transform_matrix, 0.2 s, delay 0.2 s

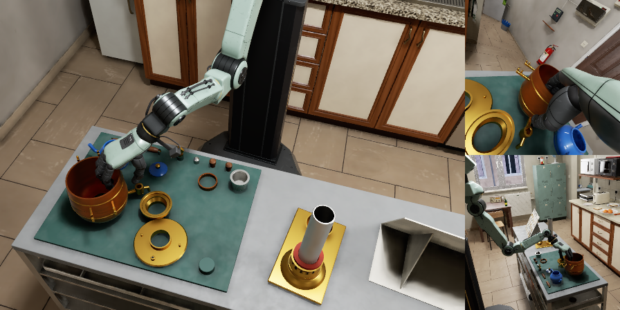R 699 -182 115, 10 -11 -99, 66 -74 15, 46, tips 20 24 149, 27 90 150, 5 89 150, -16 90 146. Base. Camera 1274 299 1093, -61 -18 -77, -33 94 4
matrix: 0.748 0.656 0.105 0.699 0.664 -0.739 -0.112 -0.182 0.004 0.153 -0.988 0.115; gripper: 0.046; thumb: 0.020 0.024 0.149; index: 0.027 0.090 0.150; middle: 0.005 0.089 0.150; ring: -0.016 0.090 0.146
base: 0.000 0.000 0.000

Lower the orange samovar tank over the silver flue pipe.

matrix: 0.748 0.655 0.107 0.697 0.664 -0.739 -0.113 -0.181 0.005 0.156 -0.988 0.091; gripper: 0.038; thumb: 0.020 0.026 0.149; index: 0.027 0.087 0.150; middle: 0.004 0.087 0.150; ring: -0.016 0.088 0.146
